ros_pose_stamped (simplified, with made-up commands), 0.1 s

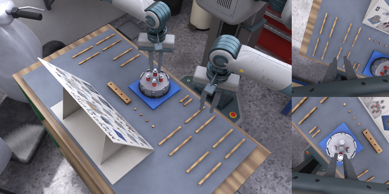R 469 10 113, 0 0 -100, 67 -74 0, 20. L 488 288 161, 0 0 -100, 50 -87 0, 24. Camera 976 531 909, -39 -45 -81, -75 66 -1
right_pose: {position: {x: 0.4687, y: 0.0105, z: 0.1134}, orientation: {x: -0.933, y: -0.359, z: 0.001, w: 0.000}}
right_gripper: {position: 0.0202}
left_pose: {position: {x: 0.4878, y: 0.2880, z: 0.1606}, orientation: {x: -0.966, y: -0.259, z: 0.000, w: 0.000}}
left_gripper: {position: 0.0236}

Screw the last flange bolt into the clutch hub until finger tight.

right_pose: {position: {x: 0.4685, y: 0.0100, z: 0.1135}, orientation: {x: -0.891, y: -0.454, z: 0.001, w: 0.000}}
right_gripper: {position: 0.0002}
left_pose: {position: {x: 0.4877, y: 0.2882, z: 0.1604}, orientation: {x: -0.966, y: -0.259, z: 0.000, w: 0.000}}
